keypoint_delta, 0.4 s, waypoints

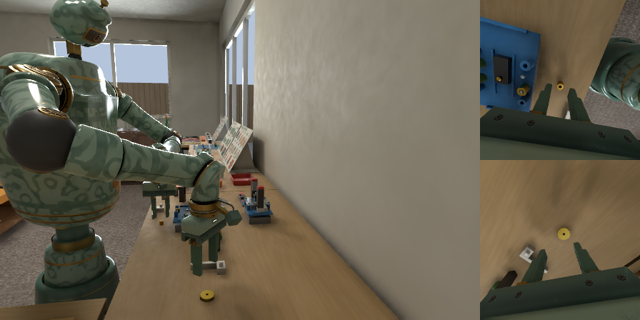R -75 359 601, 0 100 1, -46 0 -89, 53. L -278 395 979, 0 100 0, -99 0 -16, 32. Base. Camera 1216, 0 20 98, 100 -1 0

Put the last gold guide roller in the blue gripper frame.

R505545482491500499509499501 L500500501501500499501500499 B500500500
